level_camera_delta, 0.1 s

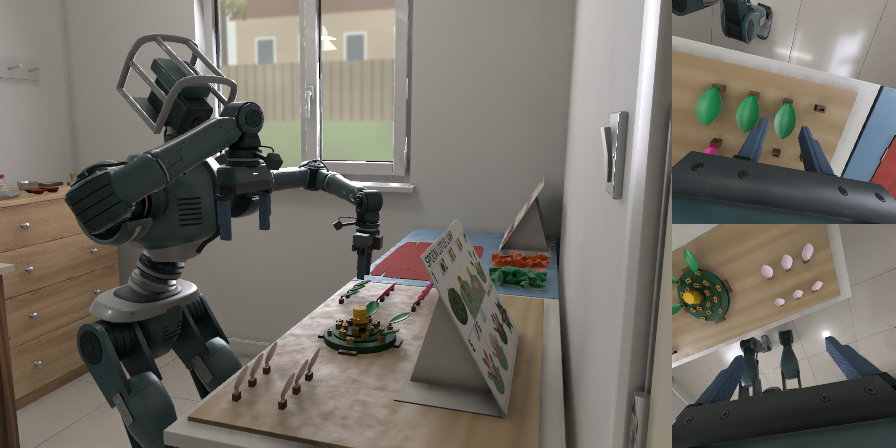R -174 201 1111, 0 100 0, -48 0 -88, 110. L 78 426 1635, -7 100 3, 35 -1 94, 43. Base. Camera 496, 0 17 99, 100 0 0

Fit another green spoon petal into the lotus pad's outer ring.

L499518502500498500500 B500500500
